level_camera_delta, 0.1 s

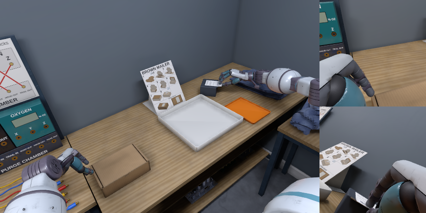R 378 727 1260, -70 67 25, -63 -74 23, 2, tips 22 50 153, 30 72 155, 6 74 154. L -366 675 559, 38 88 27, 57 1 -82, 23, tips 21 -28 153, 22 -88 154, 9 -54 93. Base. Camera 808, -5 57 82, 100 9 0

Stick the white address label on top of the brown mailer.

R497489501500500500498t501509497i500492498m500498499 L500500500t500500500i500500500m500500500 B500500500
